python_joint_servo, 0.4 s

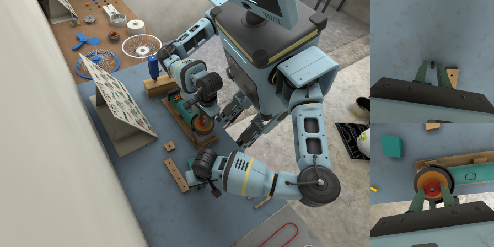R joints 93 -8 -77 101 72 -108 89, 323 114 126, -1 0 -100, 24 -97 0, 39. L joints 94 65 -87 112 -104 79 -48, 439 336 24, 0 1 -100, 99 -11 0, 25. Torso joints 425. Base. Camera 633 588 861, -25 -54 -81, -92 39 3
right.servo_j([1.629, -0.131, -1.348, 1.767, 1.253, -1.890, 1.562])
right.gripper.move(0.039)
left.servo_j([1.643, 1.127, -1.523, 1.951, -1.824, 1.375, -0.838])
left.gripper.move(0.025)
torso.move(0.425)
base.move(0.000, 0.000, 0.000)

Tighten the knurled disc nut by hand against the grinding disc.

right.servo_j([1.552, -0.148, -1.288, 1.773, 1.175, -1.967, 2.184])
right.gripper.move(0.036)
